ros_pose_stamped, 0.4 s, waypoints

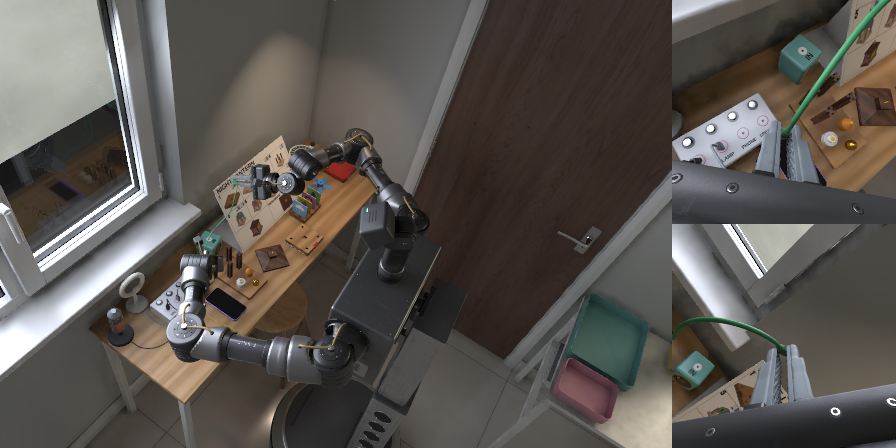R 667 -206 422, 92 12 -37, 38 -39 83, 8. L 640 18 209, 38 -46 -80, -77 -63 -1, 9. Base. Camera -43 867 1744, 19 -63 -76, -88 -46 15
right_pose: {position: {x: 0.6672, y: -0.2056, z: 0.4216}, orientation: {x: 0.673, y: 0.481, z: 0.495, w: 0.266}}
right_gripper: {position: 0.0083}
left_pose: {position: {x: 0.6397, y: 0.0181, z: 0.2093}, orientation: {x: 0.857, y: -0.407, z: 0.286, w: 0.132}}
left_gripper: {position: 0.0087}
base: {forward: 0.0000, left: 0.0000, turn_left: 0.000}

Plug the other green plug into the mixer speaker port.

right_pose: {position: {x: 0.6864, y: -0.2096, z: 0.3541}, orientation: {x: 0.813, y: 0.286, z: 0.459, w: 0.216}}
right_gripper: {position: 0.0041}
left_pose: {position: {x: 0.6493, y: 0.0339, z: 0.2065}, orientation: {x: 0.856, y: -0.406, z: 0.289, w: 0.136}}
left_gripper: {position: 0.0044}
